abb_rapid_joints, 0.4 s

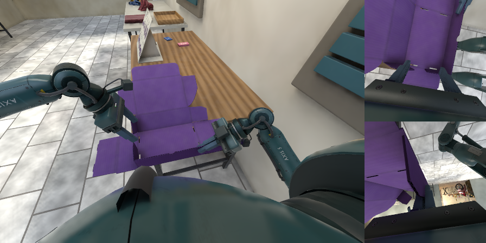R joints -5 29 3 128 -98 92 -59, 319 -144 836, 6 79 -61, -100 2 -6, 3. L joints 87 42 -88 112 -83 70 -25, 414 71 901, -2 -38 -92, -100 4 0, 74. Torso joints 328. Base. Head -14 49. Camera 105 -19 1253, 64 -16 -75, -25 -97 0
T_ROB_R: MoveAbsJ [-5.0,29.0,2.7,127.8,-98.5,92.1,-59.0], vmax, fine, tool0;
T_ROB_R: g_MoveTo 2.8;
T_ROB_L: MoveAbsJ [86.8,42.3,-88.0,111.6,-83.1,70.3,-24.5], vmax, fine, tool0;
T_ROB_L: g_MoveTo 73.7;
Set_torso [328.2];
Set_base [0.0,0.0,0.0];
Set_head [-14.4,48.8];

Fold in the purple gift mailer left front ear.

T_ROB_R: MoveAbsJ [-5.0,29.0,2.7,127.7,-98.5,92.1,-58.8], vmax, fine, tool0;
T_ROB_R: g_MoveTo 0.0;
T_ROB_L: MoveAbsJ [92.2,34.8,-90.5,102.0,-84.0,81.2,-25.8], vmax, fine, tool0;
T_ROB_L: g_MoveTo 99.2;
